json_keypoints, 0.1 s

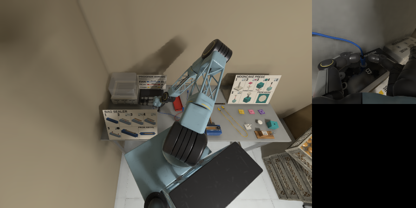R 586 -147 40, 47 33 -82, 44 72 54, 20, tips 0 -22 158, 30 124 157, 0 21 160, -30 125 157. Base. Head -32 57. Camera -1 166 1096, 46 -28 -84, -52 -85 0
{"arm": {"points": [528.5, -187.2, 138.1, 576.8, -161.8, 29.3, 594.2, -133.0, 51.2], "thumb": [0.0, -22.5, 157.8], "index": [30.3, 124.2, 156.9], "middle": [0.0, 20.9, 160.0], "ring": [-30.3, 124.6, 157.1]}, "base": [0.0, 0.0, 0.000], "head": [-0.552, 1.000]}

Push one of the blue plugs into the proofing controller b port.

{"arm": {"points": [527.6, -182.2, 137.3, 575.4, -159.7, 27.7, 591.9, -129.9, 48.2], "thumb": [0.0, -22.6, 157.8], "index": [30.3, 124.3, 156.8], "middle": [0.0, 20.4, 160.0], "ring": [-30.3, 125.0, 156.9]}}
